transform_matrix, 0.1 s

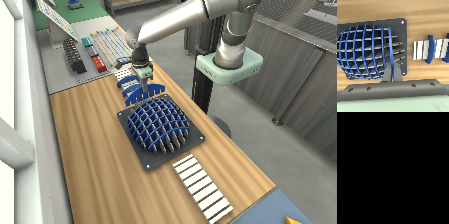R 74 -519 160, 0 0 -100, -100 -1 0, 5. Base. Camera 662 -721 674, -59 32 -74, 49 87 -2
matrix: 0.009 -1.000 0.004 0.074 -1.000 -0.009 0.002 -0.519 -0.002 -0.004 -1.000 0.160; gripper: 0.005
base: 0.000 0.000 0.000

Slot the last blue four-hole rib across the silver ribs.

matrix: 0.010 -1.000 0.004 0.074 -1.000 -0.010 0.001 -0.519 0.000 -0.004 -1.000 0.149; gripper: 0.000
